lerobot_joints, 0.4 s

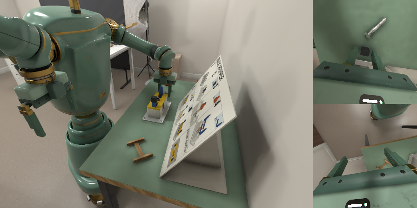R joints 36 132 -26 144 -83 74 -172, 287 -379 973, 0 0 -100, 0 100 0, 110. L joints 72 25 -66 104 114 -133 29, 479 96 823, 0 0 -100, 100 -1 0, 41. Torso joints 231. Base. Camera 659 -643 1254, -25 80 -55, 96 29 -1
{"right_j1.pos": 36.3, "right_j2.pos": 131.6, "right_j3.pos": -25.9, "right_j4.pos": 143.8, "right_j5.pos": -83.4, "right_j6.pos": 74.1, "right_j7.pos": -171.6, "right_grip.pos": 100, "left_j1.pos": 71.9, "left_j2.pos": 25.2, "left_j3.pos": -65.9, "left_j4.pos": 104.5, "left_j5.pos": 114.1, "left_j6.pos": -133.5, "left_j7.pos": 28.9, "left_grip.pos": 37, "t1.pos": 231.4, "forward.pos": 0.0, "left.pos": 0.0, "turn_left.pos": 0.0}

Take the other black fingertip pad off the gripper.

{"right_j1.pos": 36.4, "right_j2.pos": 131.7, "right_j3.pos": -25.9, "right_j4.pos": 143.8, "right_j5.pos": -83.3, "right_j6.pos": 74.2, "right_j7.pos": -171.8, "right_grip.pos": 100, "left_j1.pos": 78.9, "left_j2.pos": 25.8, "left_j3.pos": -67.3, "left_j4.pos": 105.8, "left_j5.pos": 122.7, "left_j6.pos": -135.7, "left_j7.pos": 33.6, "left_grip.pos": 37, "t1.pos": 230.8, "forward.pos": 0.0, "left.pos": -0.1, "turn_left.pos": 0.0}
